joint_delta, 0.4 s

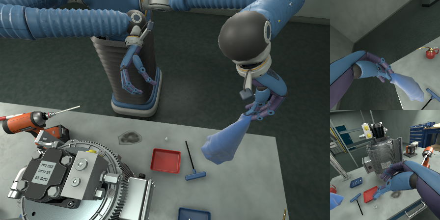R joints 119 5 -93 120 -135 101 -5, 589 268 306, 55 61 -57, 74 -67 0, 50, tips 15 9 144, 23 74 142, 6 74 142, -10 75 137. L joints 143 64 -112 97 72 -116 119, 709 590 406, 18 0 -98, 12 -99 2, 0, tips 12 -37 143, 26 -43 142, 6 -48 145, -10 -42 138. Torso joints 204. Camera 955 380 837, -46 -5 -88, -13 99 1

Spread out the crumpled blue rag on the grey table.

R500500500500500500500499t500500500i500500500m500500500r500500500 Lt505468493i492514493m499515491r500499500
